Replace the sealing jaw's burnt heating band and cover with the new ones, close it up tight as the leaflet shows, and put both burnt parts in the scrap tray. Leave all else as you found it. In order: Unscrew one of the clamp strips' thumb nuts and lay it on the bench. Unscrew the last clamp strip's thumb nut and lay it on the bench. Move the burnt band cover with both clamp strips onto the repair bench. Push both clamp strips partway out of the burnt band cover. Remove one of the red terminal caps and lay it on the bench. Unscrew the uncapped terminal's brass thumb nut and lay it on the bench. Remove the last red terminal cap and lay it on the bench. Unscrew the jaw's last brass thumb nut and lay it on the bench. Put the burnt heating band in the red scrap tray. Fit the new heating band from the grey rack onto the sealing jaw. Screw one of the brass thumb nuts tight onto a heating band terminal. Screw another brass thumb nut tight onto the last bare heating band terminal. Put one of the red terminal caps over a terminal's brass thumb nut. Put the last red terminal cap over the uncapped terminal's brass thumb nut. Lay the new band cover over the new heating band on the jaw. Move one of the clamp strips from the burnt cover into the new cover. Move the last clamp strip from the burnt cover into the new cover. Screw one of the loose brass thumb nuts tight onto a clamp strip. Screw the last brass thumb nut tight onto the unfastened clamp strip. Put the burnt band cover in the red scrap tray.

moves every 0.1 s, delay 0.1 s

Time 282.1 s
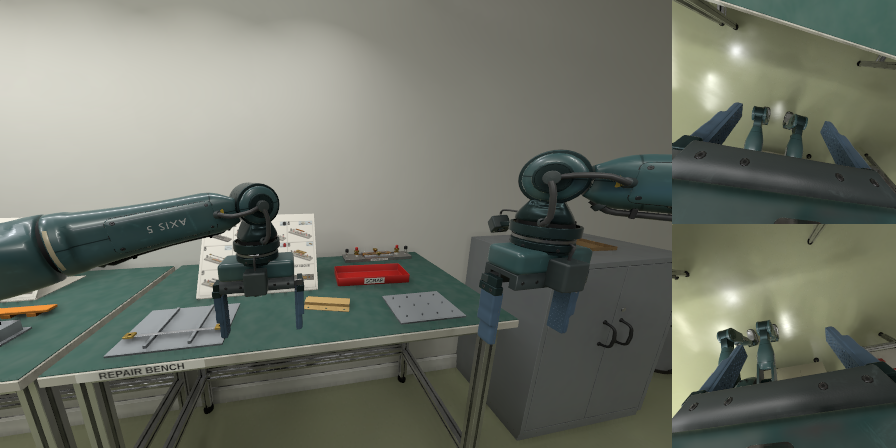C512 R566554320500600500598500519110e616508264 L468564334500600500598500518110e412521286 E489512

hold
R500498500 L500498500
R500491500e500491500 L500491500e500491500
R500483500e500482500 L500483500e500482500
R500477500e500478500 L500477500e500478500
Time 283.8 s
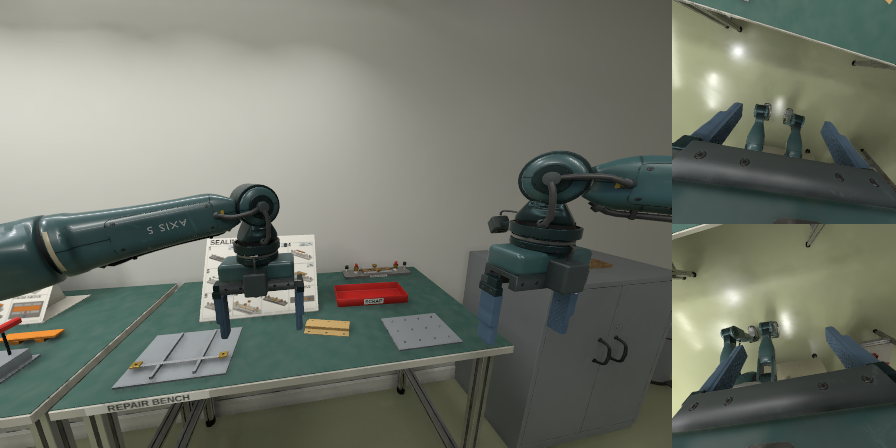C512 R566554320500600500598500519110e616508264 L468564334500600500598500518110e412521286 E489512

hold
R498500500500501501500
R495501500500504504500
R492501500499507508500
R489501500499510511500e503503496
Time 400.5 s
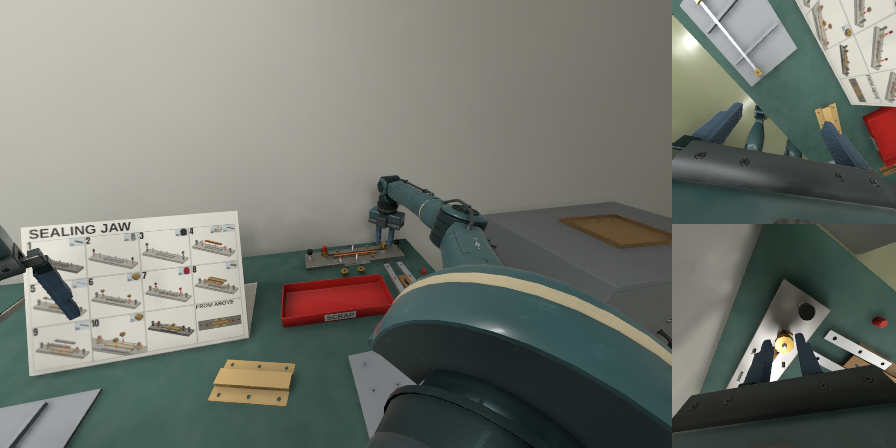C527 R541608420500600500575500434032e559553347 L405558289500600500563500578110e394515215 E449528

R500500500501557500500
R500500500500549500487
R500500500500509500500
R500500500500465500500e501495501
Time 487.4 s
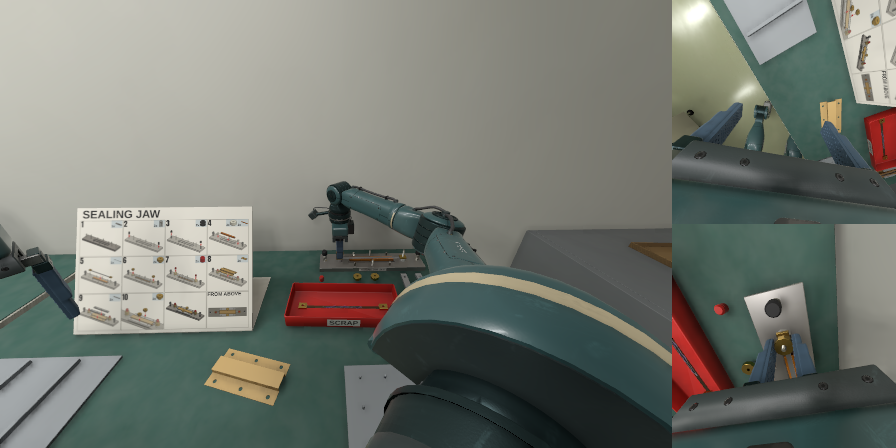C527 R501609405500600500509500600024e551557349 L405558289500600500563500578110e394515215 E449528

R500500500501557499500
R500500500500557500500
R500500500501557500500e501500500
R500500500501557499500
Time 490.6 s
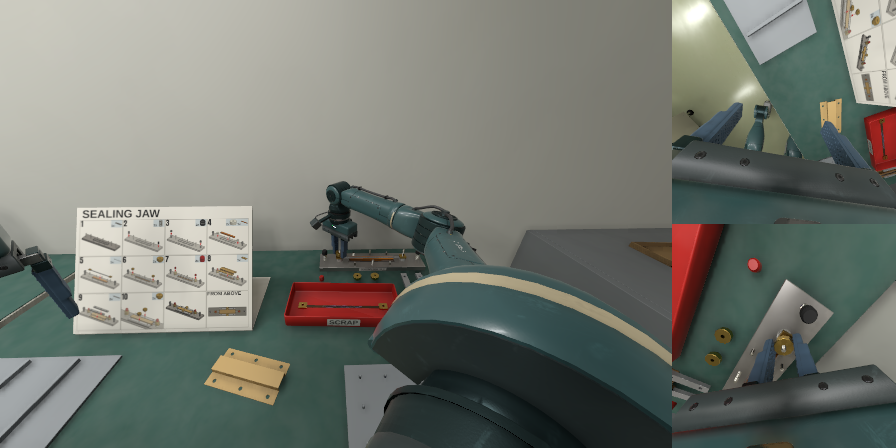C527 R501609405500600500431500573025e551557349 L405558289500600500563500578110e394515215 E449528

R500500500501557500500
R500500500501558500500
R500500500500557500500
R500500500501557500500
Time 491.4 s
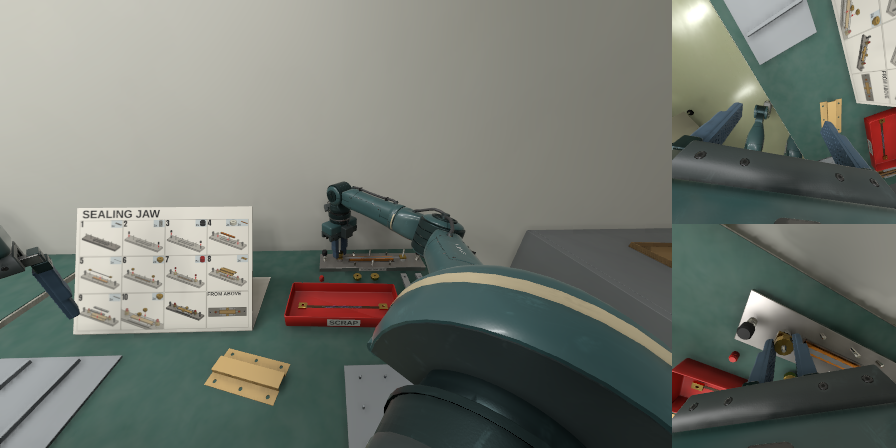C527 R501609405500600500582501557025e551558349 L405558289500600500563500578110e394515215 E449528

R500500500501557499500
R500500500501557500500
R500500500500557500500e500499500
R500500500500557500500
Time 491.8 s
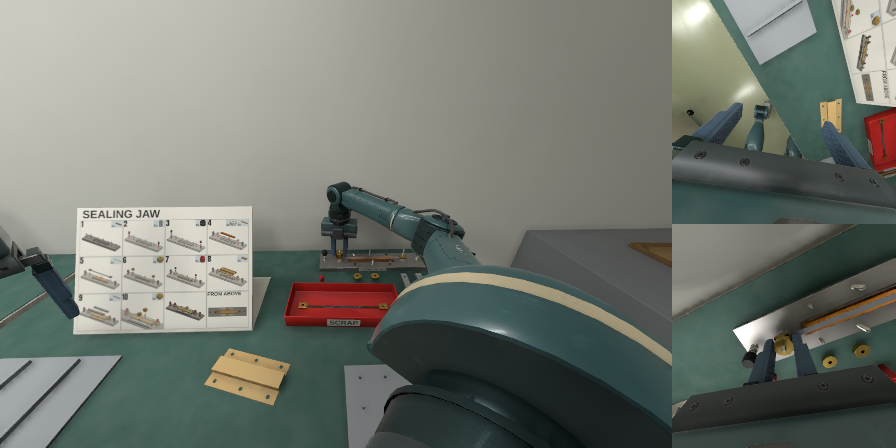C527 R501609405500600500596500473025e551559349 L405558289500600500563500578110e394515215 E449528

R500500500501557500500
R500500500501558499500
R500500500501553499500
R500500500500532500500
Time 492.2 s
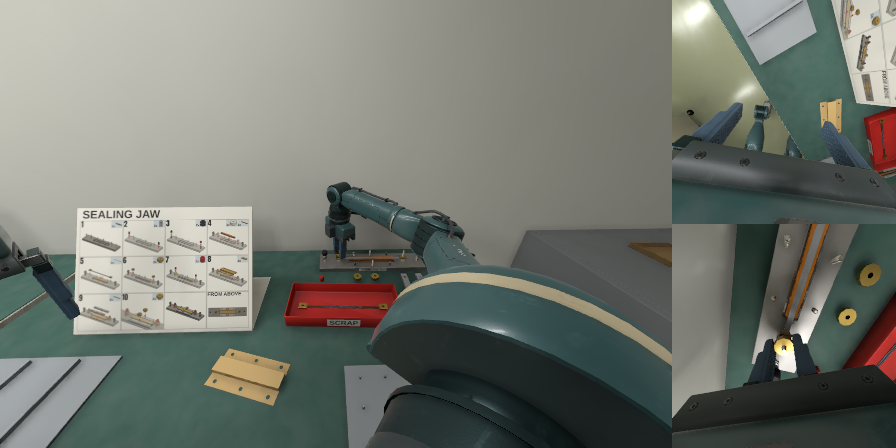C527 R501610405500600500541500409025e550560349 L405558289500600500563500578110e394515215 E449528

R500500500500511500500
hold
hold
R500500500500476500510
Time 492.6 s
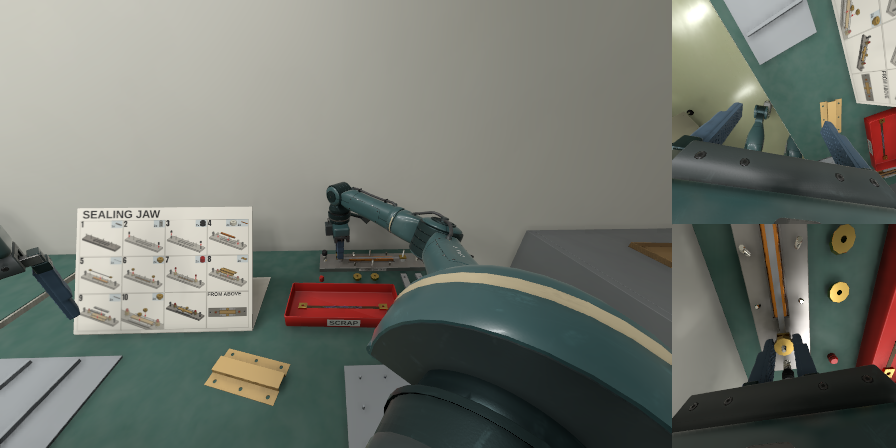C527 R501610405500600500513500401025e550560349 L405558289500600500563500578110e394515215 E449528

R500500500500451501507
R500500500499443501500e501496501
R500500500499443500500
R500500500500443500500
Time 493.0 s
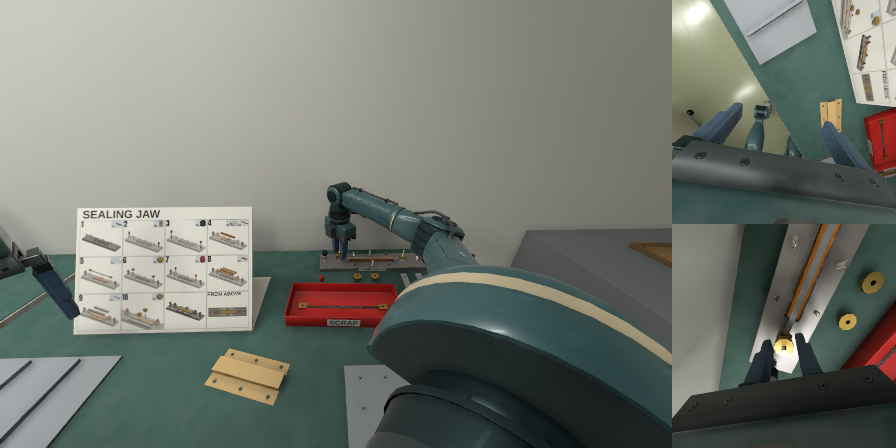C527 R501610405500600500566500425032e550559349 L405558289500600500563500578110e394515215 E449528

R500500500500443500500
R500500500499443500500
R500500500499443500500
R500500500499443500500
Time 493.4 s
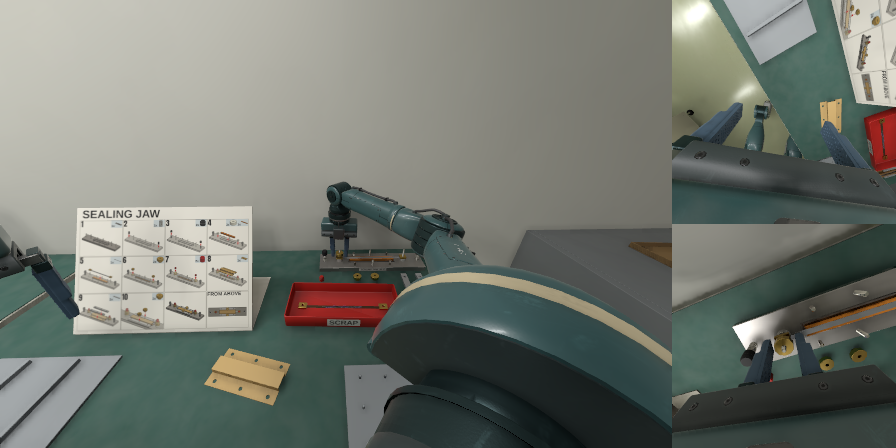C527 R501609405500600500600500502032e550559349 L405558289500600500563500578110e394515215 E449528

R500499500500443500500e501495501
R500500500500443501500
R500500500499443500500
R500500500499443500500
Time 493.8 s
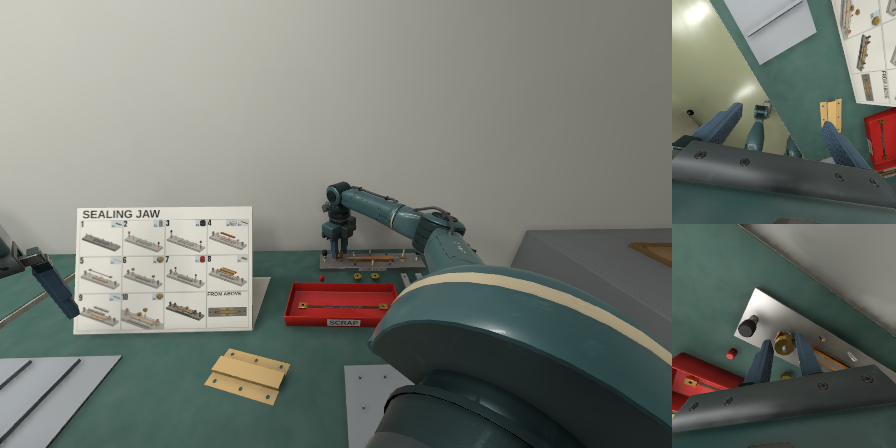C527 R501609405500600500562500578032e551557349 L405558289500600500563500578110e394515215 E449528

R500500500499443500500
R501500500500444500500
R500500500500443500500
R500500500499443500500
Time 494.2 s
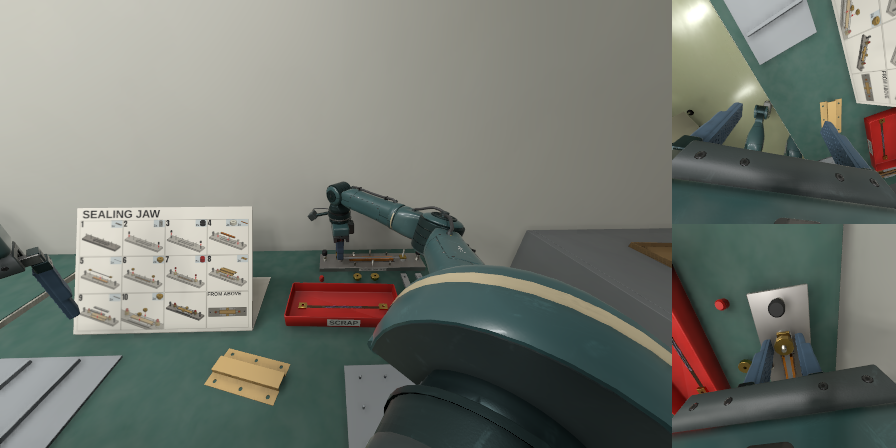C527 R501609405500600500480500598032e551557349 L405558289500600500563500578110e394515215 E449528

R500500500499451500487
R500500500500491500500e501497500
R500500500501535500500
R500500500501554500500
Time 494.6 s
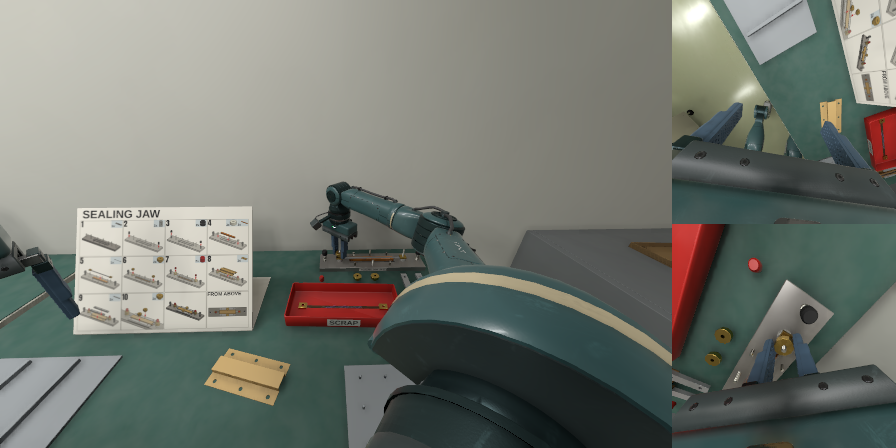C527 R501610405500600500431501572026e551557349 L405558289500600500563500578110e394515215 E449528

R500500500501557500500
R500500500501557500493
R500500500501557500504
R500500500501557500500e500499501
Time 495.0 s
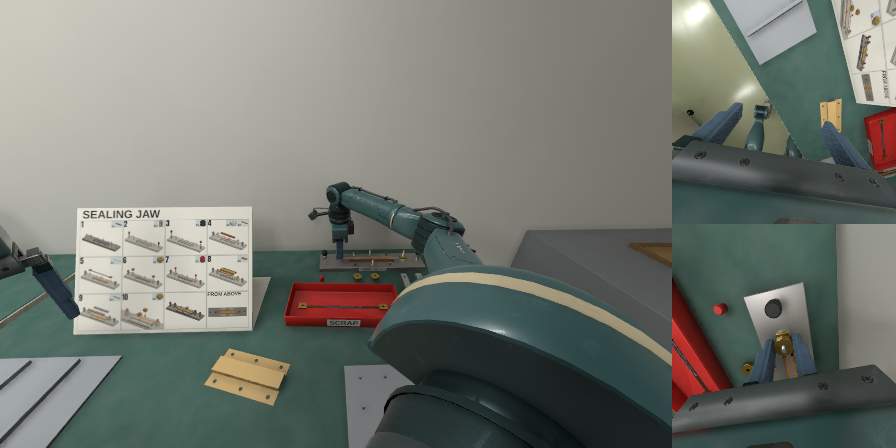C527 R501610405500600500508500600025e551558349 L405558289500600500563500578110e394515215 E449528

R500500500501557500500
R500500500501558500500
R500500500501557500500
R500500500500557499500
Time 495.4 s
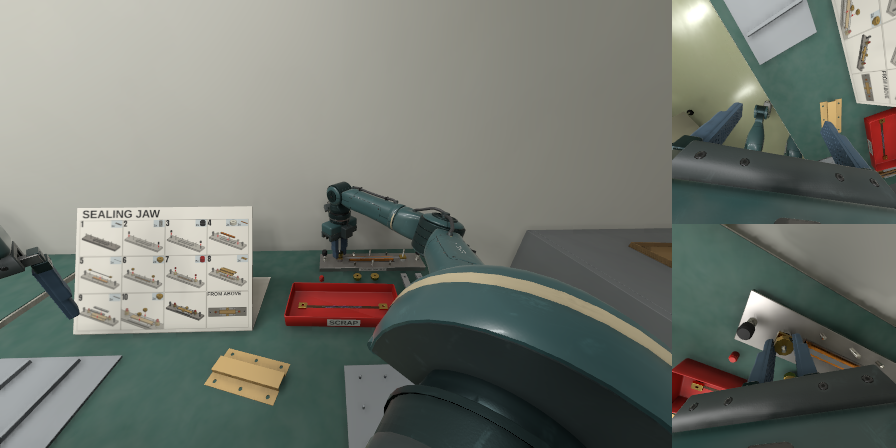C527 R501610405500600500582500557025e551558349 L405558289500600500563500578110e394515215 E449528

R500500500500557499500
R500500500501557500500e502498500
R500500500501557499500
R500500500501557499500
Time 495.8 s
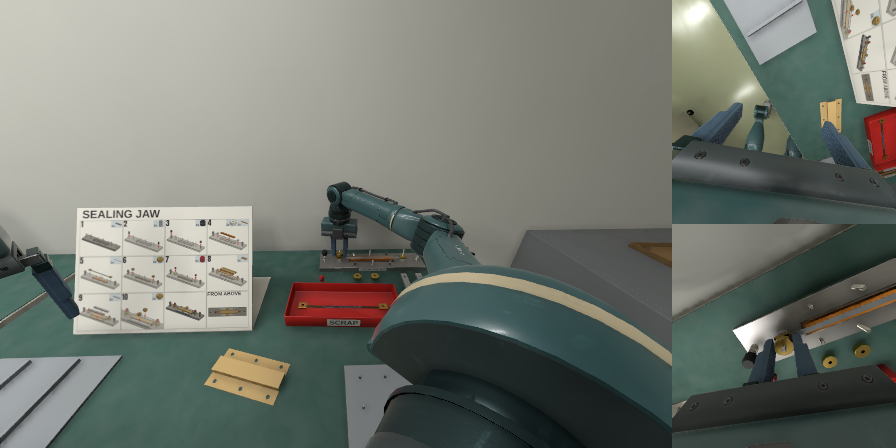C527 R501610405500600500596500473025e551558349 L405558289500600500563500578110e394515215 E449528

R500500500501557500500
R500500500501557500500
R500500500500549500510
R499500500500509500507
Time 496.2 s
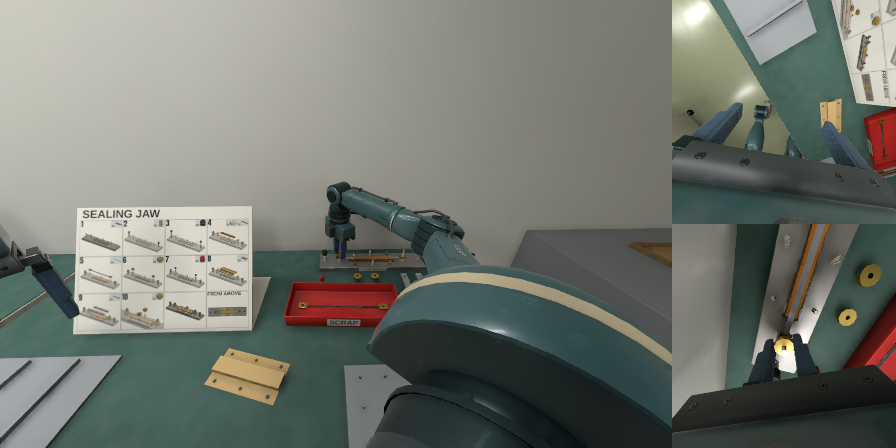C527 R501610405500600500541500409025e550559349 L405558289500600500563500578110e394515215 E449528

R499500500500465500500
R500500500500446500500
R501500500500443501500e502496501
R500500500499443501500
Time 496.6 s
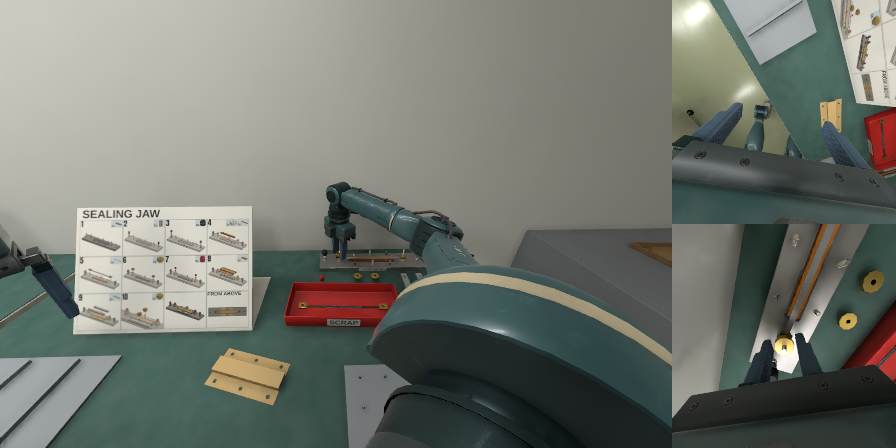C527 R501610405500600500565500424032e550560349 L405558289500600500563500578110e394515215 E449528

R500500500499443500500
R500501500500443500500
R500500500500443500500
R500500500499443500500
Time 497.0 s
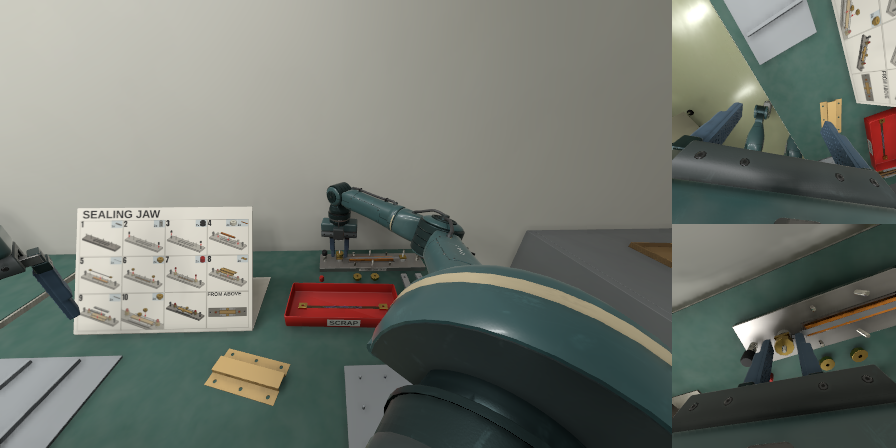C527 R501610405500600500600500502032e551559349 L405558289500600500563500578110e394515215 E449528

R500500500499443500500e500495501
R500500500500443500500
R501499500500443500500
R500500500499443500500
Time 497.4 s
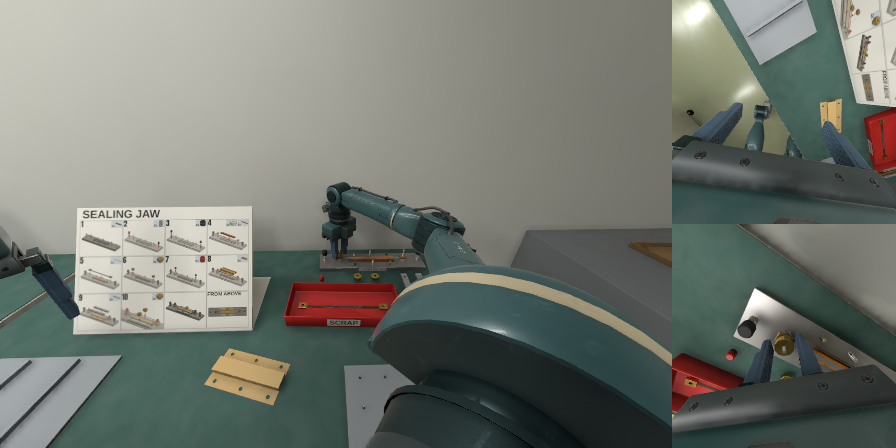C527 R501610405500600500563500578032e551557349 L405558289500600500563500578110e394515215 E449528

R500500500499443500500
R500500500499443500500
R500500500500443500500
R500500500500443500500
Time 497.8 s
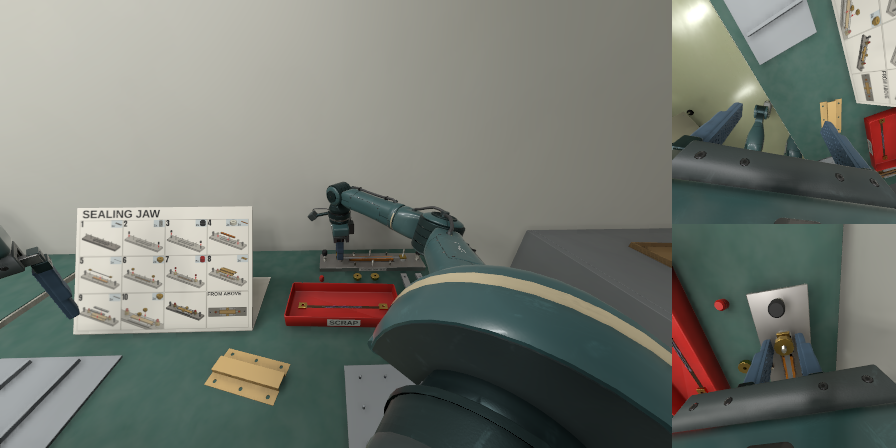C527 R501610405500600500480501598032e550557349 L405558289500600500563500578110e394515215 E449528

R501500500499451500487
R500500500500492500500
R499501500501534500500e501498500
R500500500501553500500
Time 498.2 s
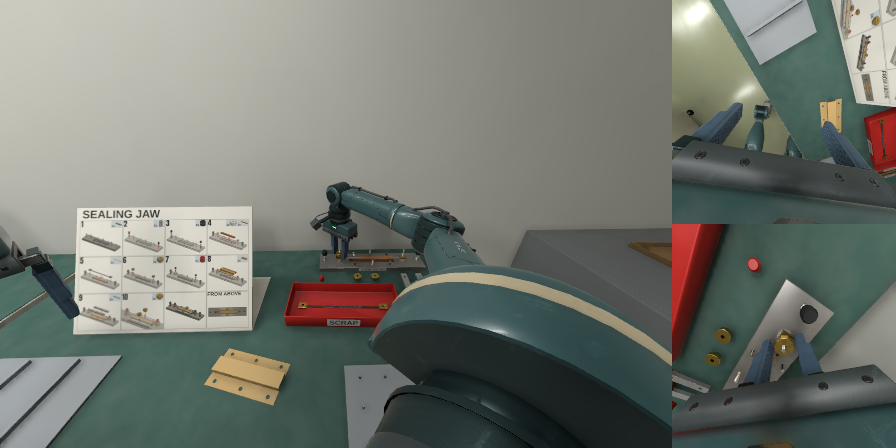C527 R501610405500600500431500573032e551557349 L405558289500600500563500578110e394515215 E449528

R500499500500557500500
R500499500500557500500
R500499500501557500500
R500499500501558500493
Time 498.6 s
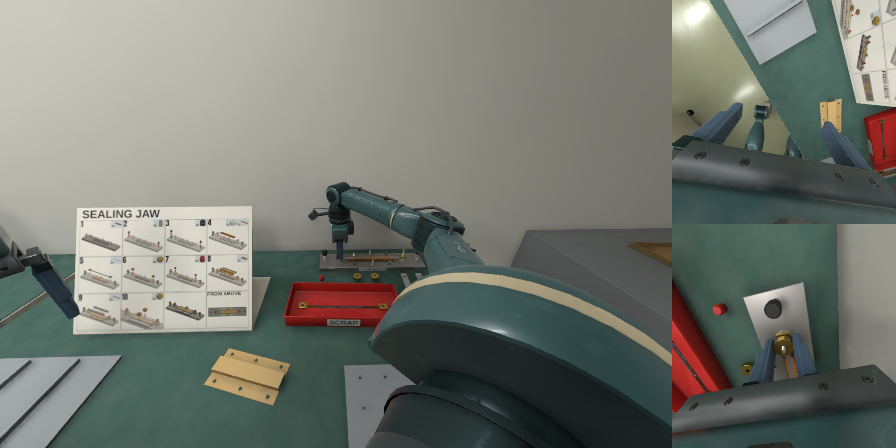C527 R501610405500600500508500600025e550557349 L405558289500600500563500578110e394515215 E449528

R500499500501557500504e501499500
R500499500501557500500
R500500500501557500500
R500500500501557499500
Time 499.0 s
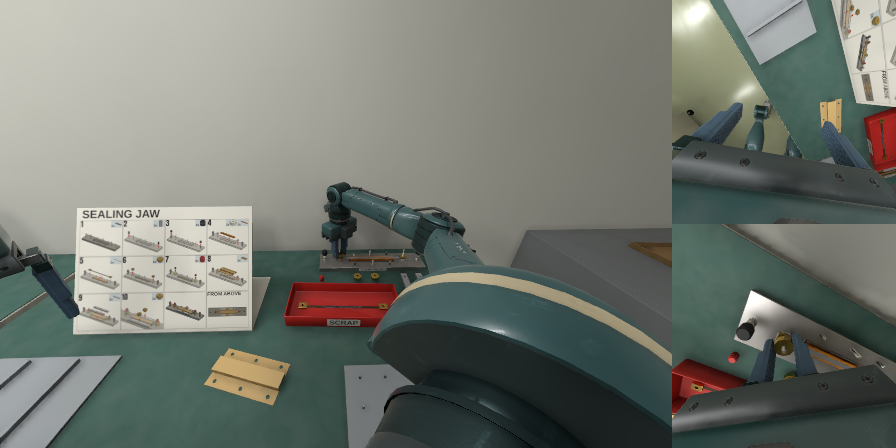C527 R501610405500600500582501557025e551558349 L405558289500600500563500578110e394515215 E449528

R500500500500557499500
R500500500500557500500
R500500500501557500500e501500500
R500500500501557499500
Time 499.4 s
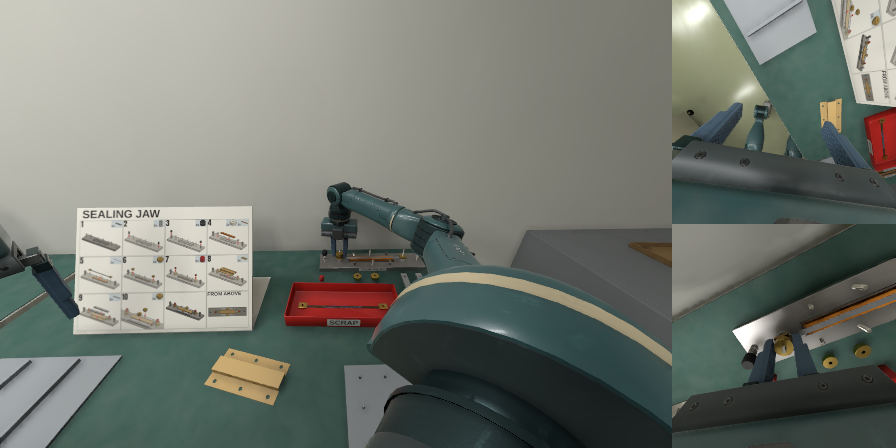C527 R501610405500600500596500473025e550559349 L405558289500600500563500578110e394515215 E449528

R500500500501557499500
R500500500501557500500
R500500500501554500500e501499500
R500500500500533500500
